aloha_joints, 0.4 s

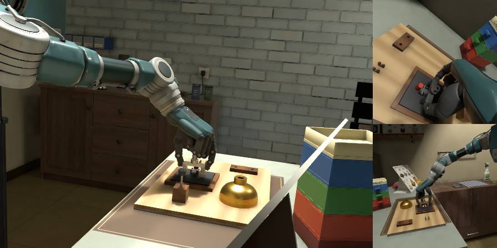R joints 64 40 -86 106 -148 68 -104, 560 -66 56, 1 5 -100, 100 0 1, 31, tips 15 14 124, 16 77 125, 7 44 63, -10 42 56, -22 42 51. Torso joints 762. Base. Camera 714 -890 321, -21 96 -20, 97 23 8
[1.122, 0.707, -1.501, 1.850, -2.588, 1.186, -1.810, 0.33, 0.015, 0.014, 0.124, 0.016, 0.077, 0.125, 0.007, 0.044, 0.063, -0.010, 0.042, 0.056, -0.022, 0.042, 0.051, 0.762, 0.000, 0.000, 0.000]

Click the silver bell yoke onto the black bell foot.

[1.115, 0.704, -1.504, 1.839, -2.596, 1.176, -1.808, 0.17, 0.017, 0.040, 0.118, 0.018, 0.050, 0.118, 0.007, 0.045, 0.063, -0.011, 0.042, 0.056, -0.021, 0.042, 0.051, 0.762, 0.000, 0.000, 0.000]
